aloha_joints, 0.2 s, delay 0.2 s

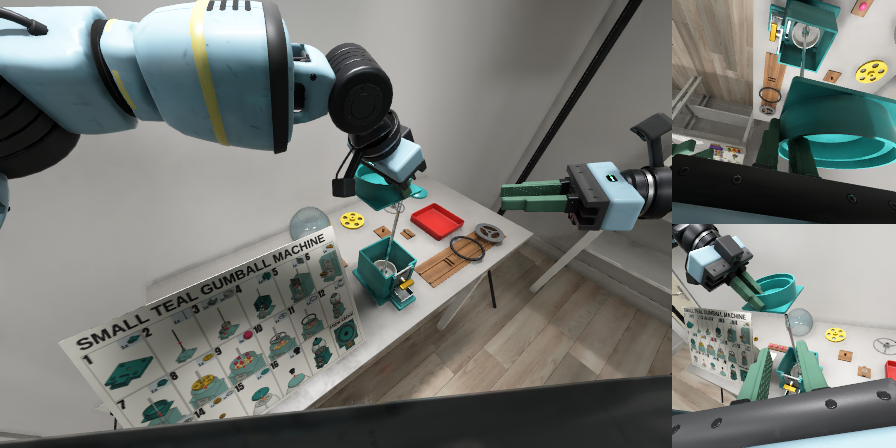R joints 89 97 -71 122 -34 42 -55, 397 -320 360, 49 80 -35, 85 -53 0, 30. L joints 129 4 -101 88 106 -51 23, 452 -153 348, 27 -50 -82, 88 48 0, 12. Torso joints 504. Base. Camera 115 -7 576, 74 -6 -67, -8 -100 0
[2.255, 0.077, -1.760, 1.538, 1.849, -0.884, 0.401, 0.11, 1.557, 1.700, -1.238, 2.122, -0.591, 0.732, -0.968, 0.27, 0.504, 0.000, 0.000, 0.000]

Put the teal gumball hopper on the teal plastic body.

[2.244, -0.039, -1.758, 1.438, 1.843, -0.879, 0.414, 0.00, 1.559, 1.702, -1.236, 2.124, -0.591, 0.732, -0.967, 0.27, 0.504, 0.000, 0.000, 0.000]
